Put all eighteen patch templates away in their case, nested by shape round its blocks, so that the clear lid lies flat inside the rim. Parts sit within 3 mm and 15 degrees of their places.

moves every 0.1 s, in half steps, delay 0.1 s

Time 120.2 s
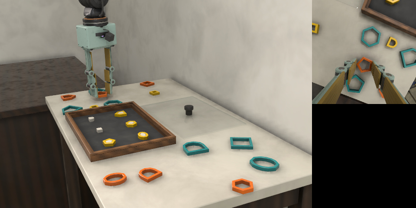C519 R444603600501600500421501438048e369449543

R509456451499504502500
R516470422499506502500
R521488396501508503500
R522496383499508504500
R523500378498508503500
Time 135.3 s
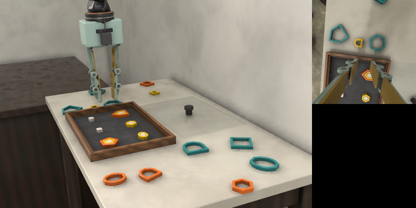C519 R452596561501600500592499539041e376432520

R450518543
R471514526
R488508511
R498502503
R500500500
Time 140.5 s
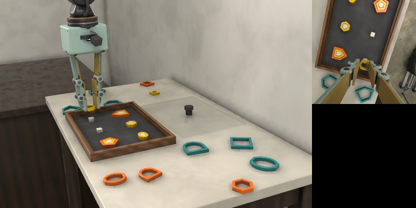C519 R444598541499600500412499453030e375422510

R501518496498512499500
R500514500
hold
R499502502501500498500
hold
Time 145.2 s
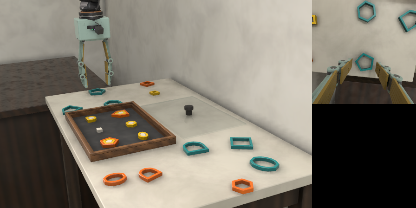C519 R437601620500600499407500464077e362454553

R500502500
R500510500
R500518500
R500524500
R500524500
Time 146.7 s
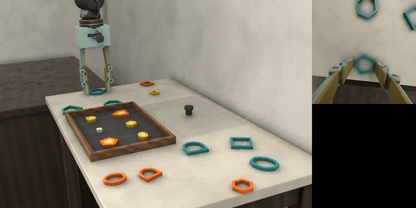C519 R437608620500600500407500464064e363459554

hold
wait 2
R500484500
R501468498
R501450491
R504446479
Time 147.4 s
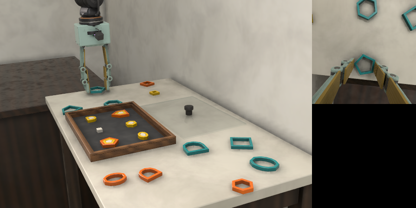C519 R437604619501600500407501464064e363456553

R511454450
R518472418
R524490394
R527494379
R529498373498498503500
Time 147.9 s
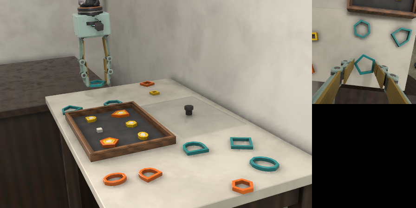C519 R441595603501600501407501463064e365441543

R529500373
R529500373
R529498373
R529500373
R529500373
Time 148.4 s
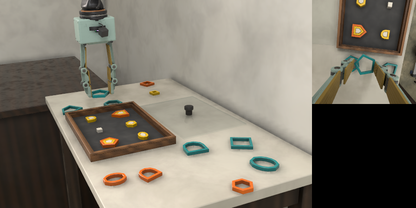C519 R448595568500600501407500463064e373431523

R529500373
R529500373497498501500
R529498373
R529500373
R529502373
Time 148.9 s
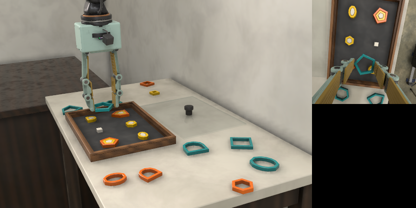C519 R455595537500600501408500462064e380425502

R528504375
R526510381
R523518393
R517524423497498498500
R511524454
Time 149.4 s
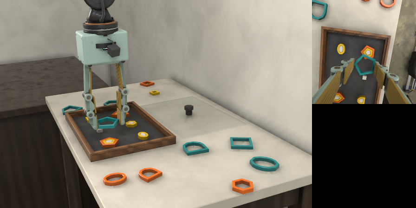C519 R462597501499600501408500462064e386425482

R505520482
R502514497
R499506502
hold
hold
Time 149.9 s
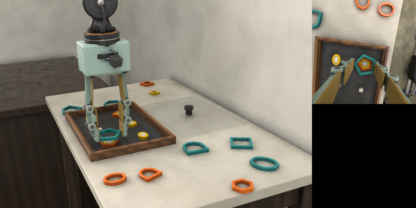C519 R464601495500600500408500461064e388427479

hold
R501500503
R499502504
hold
R499504502500502500500
R499508502
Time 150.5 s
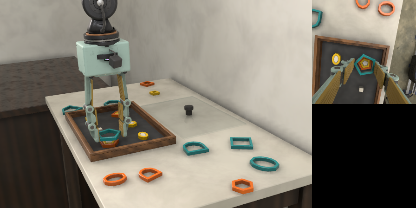C519 R464602495500600500408500461064e388427479

R499512502
R500512500
R500512500
R500512500
R500510500
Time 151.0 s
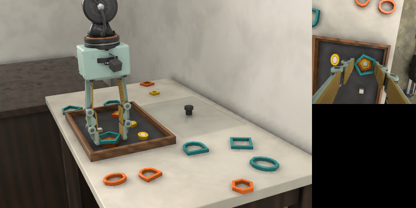C519 R463605495500600500408500462064e389429480

R498506499
R500506500
hold
R500500500
hold
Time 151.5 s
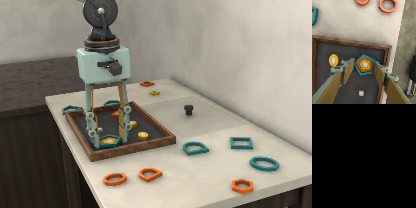C519 R463606495500600500408500462064e390431480

hold
R500500500500500500514
R500500500500500500507
hold
hold
R500492500
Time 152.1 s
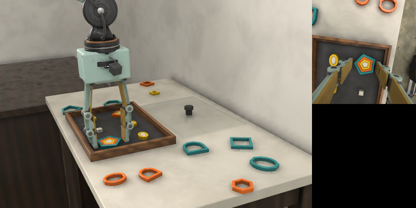C519 R463606495500600500408500462071e390431480

R500480500
R501464496
R502452489
R507454468500498500496
R511466440
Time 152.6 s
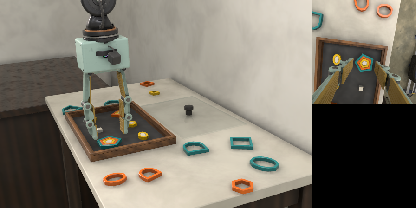C519 R464598494501600500408501461071e387425479

R515486412501500503495
R520496393501498503500
R522504383
R522512383
R521520389
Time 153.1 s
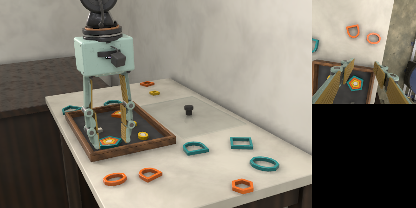C519 R468595467500600501408500460065e389423463

R517524401498498499500
R512520427
R506514458
R502508482
hold
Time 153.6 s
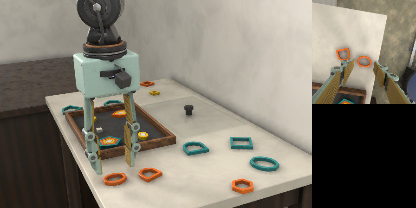C519 R471600447500600501409500459065e392428447

hold
hold
hold
R499510502
R499518502
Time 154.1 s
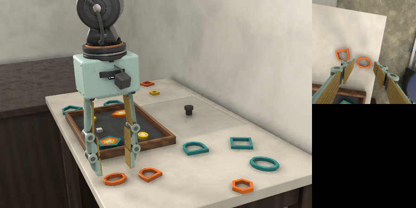C519 R471600447500600500409500459065e392428448

R500526500
R500524500
R500520500
R500516500
R500510500
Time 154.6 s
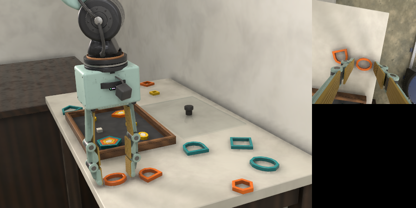C519 R471607447500600500409500459065e394432448

R500506500
hold
R500500500500498500476
hold
hold
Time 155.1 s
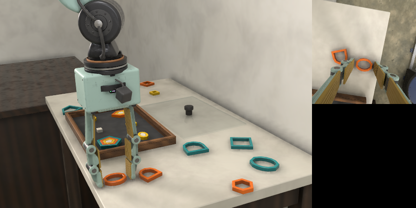C519 R471608447500600500409500458065e394433448

hold
hold
hold
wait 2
R500486500
R499468502
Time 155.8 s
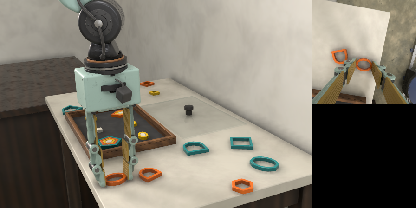C519 R471607447500600500409500458051e394433448

R500450507500496500500
R503444517499488502500
R511456541499468502500
R519472565499448502500
R522488586499434502500
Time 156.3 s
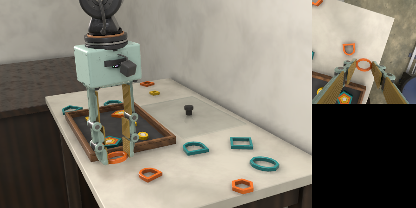C519 R473595453501600500418501443051e391426451

R525496600500424500500
R526502606501420498500
R526502606501420498500
R526502606503420499500
R525504603503420499500
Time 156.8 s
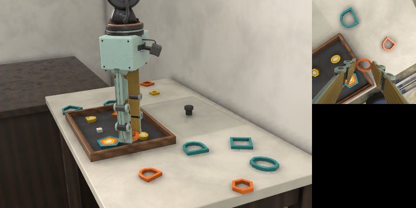C519 R480595481499600499477499403051e392431468

R524512598503424499500
R521520588504434498500
R516524563504452498500
R509526537502470497500
R506520516
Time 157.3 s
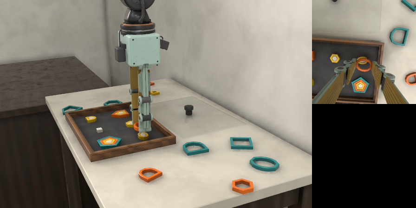C519 R486599503499600499536499407051e394442482

R501514503504498498500
R499506497503500499500
hold
R500500500
hold
hold
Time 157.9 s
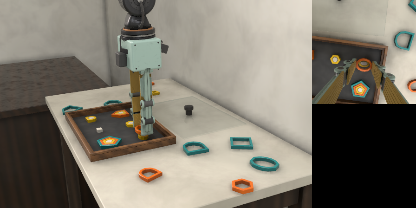C519 R486601504500600500539500408051e395444483

R500504500
R500506500
R500510500
R500510500
R500512500
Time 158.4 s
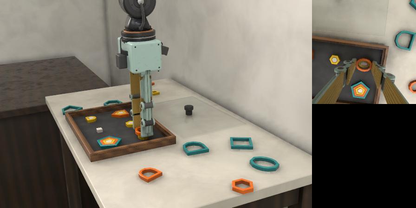C519 R486603504500600500539500408051e395446483

R500512500
R500512500
R500510500
R500508500
hold
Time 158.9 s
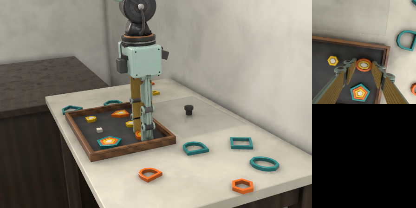C519 R486606504500600500539500408051e396448483

R500502500
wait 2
R500502500500500500515
R500502500500500500507
hold
R500500500
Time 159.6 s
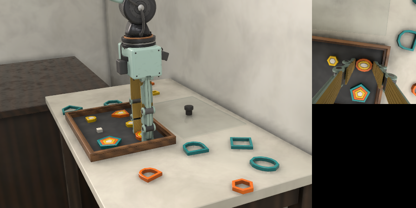C519 R486606504500600500539500408059e396448484

R500492500
R500480500
R501464496
R501452488500498500500
R503452466500492500503
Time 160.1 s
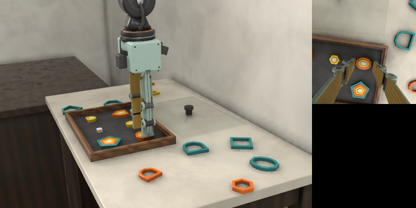C519 R486601503500600500539500408059e395445483

R506466432500486500503
R511484404501482503503
R511496385501478503503
R512506376500476500496
R513514372500476500500
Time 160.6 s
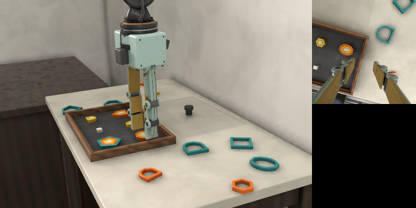C519 R488595481500600500553500415062e395438470

R514518380499478502500
R513522393497480501500
R507520421497484498500
R504514454497490498500
R502510482
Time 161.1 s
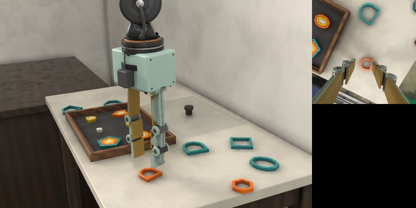C519 R490600453500600501568501427058e398442452

hold
hold
hold
R500508500
R500516500500500500500
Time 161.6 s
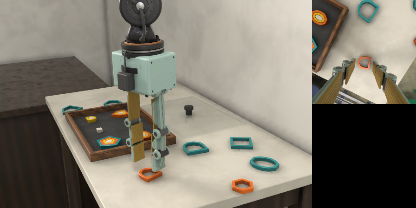C519 R491601452500600500569500427058e398443451

R500524500
R500526500
R500522500
R500516500
R500508500
